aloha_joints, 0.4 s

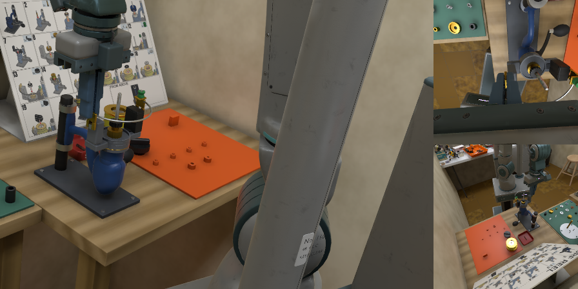R joints -49 3 -34 119 1 60 -4, 413 97 185, -2 -2 -100, 32 -95 2, 3. Torso joints 380. Camera -370 492 564, 69 -59 -42, -56 -80 19
[-0.859, 0.051, -0.597, 2.076, 0.012, 1.050, -0.069, 0.03, 0.380]

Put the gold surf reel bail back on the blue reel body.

[-0.857, 0.053, -0.597, 2.083, 0.013, 1.039, -0.070, 0.00, 0.380]
